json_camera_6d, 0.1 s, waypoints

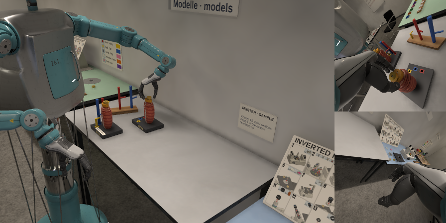R -303 206 943, 1 91 41, 97 9 -23, 65, tips 15 7 125, 21 87 126, 4 87 125. L -101 -83 1562, 0 91 41, 100 -3 8, 42, tips 15 -18 124, 21 -75 126, 4 -75 126. Base. Camera 750, 0 -91 -41
{"right": {"position": [-0.303, 0.206, 0.943], "rotation": [0.245, -0.397, 0.885, 0.970, 0.092, -0.227], "gripper": 0.065, "thumb": [0.015, 0.007, 0.125], "index": [0.021, 0.087, 0.126], "middle": [0.004, 0.087, 0.125]}, "left": {"position": [-0.101, -0.083, 1.562], "rotation": [-0.085, -0.405, 0.910, 0.996, -0.030, 0.079], "gripper": 0.042, "thumb": [0.015, -0.018, 0.124], "index": [0.021, -0.075, 0.126], "middle": [0.004, -0.075, 0.126]}, "base": [0.000, 0.000, 0.000]}

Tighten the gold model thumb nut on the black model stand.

{"right": {"position": [-0.303, 0.207, 0.944], "rotation": [0.246, -0.396, 0.885, 0.969, 0.084, -0.232], "gripper": 0.065, "thumb": [0.015, 0.007, 0.125], "index": [0.021, 0.087, 0.126], "middle": [0.004, 0.087, 0.125]}, "left": {"position": [-0.100, -0.083, 1.562], "rotation": [-0.084, -0.405, 0.910, 0.996, -0.030, 0.079], "gripper": 0.025, "thumb": [0.016, -0.030, 0.123], "index": [0.021, -0.065, 0.125], "middle": [0.004, -0.067, 0.124]}, "base": [0.000, 0.000, 0.000]}
